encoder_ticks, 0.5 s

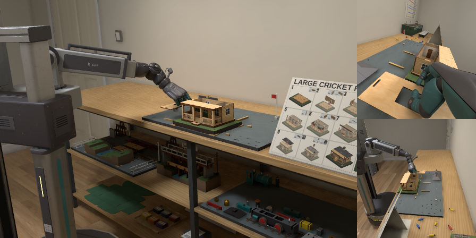R joints 38 77 31 -41 -49 103, 491 -450 74, 40 -18 -90, -39 -92 1, 0, tips 18 33 104, 19 61 104, 7 33 78, -8 29 71, -17 31 63. Torso joints 715. Base. Camera -1271 -1240 550, 87 41 -27, 41 -91 -5
2481,2919,31,1586,1486,3221,0,18,33,104,19,61,104,7,33,78,-8,29,71,-17,31,63,715,0,0,2048

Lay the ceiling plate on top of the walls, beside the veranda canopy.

2552,3002,19,1763,1532,2908,0,18,34,103,19,57,103,7,33,78,-8,29,69,-16,31,64,715,0,0,2048
